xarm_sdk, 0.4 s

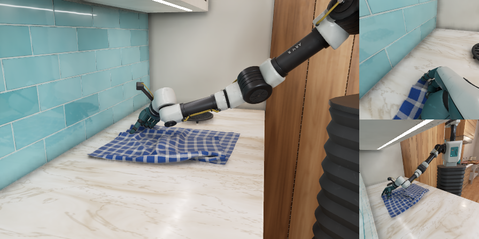R 413 -768 12, 53 -35 -77, -56 -83 -1, 71, tips 15 -12 123, 15 105 124, 6 44 74, -10 41 66, -22 39 59. Camera 825 321 376, -47 -84 -27, -87 49 0
arm.set_servo_cartesian([412.9, -768.3, 12.3, -178.9, -39.7, -35.0])
arm.set_gripper_position(631)
arm.move_thumb(15.2, -11.9, 122.7)
arm.move_index(15.4, 104.6, 123.7)
arm.move_middle(5.9, 43.9, 73.8)
arm.move_ring(-9.6, 40.6, 65.6)
arm.move_little(-21.6, 39.4, 59.5)

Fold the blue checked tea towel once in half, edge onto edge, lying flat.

arm.set_servo_cartesian([408.9, -773.8, 11.8, -178.8, -40.4, -35.9])
arm.move_thumb(15.4, -12.7, 122.6)
arm.move_index(14.8, 105.7, 123.9)
arm.move_middle(5.8, 43.9, 73.9)
arm.move_ring(-9.6, 40.6, 64.8)
arm.move_little(-21.5, 39.5, 59.6)
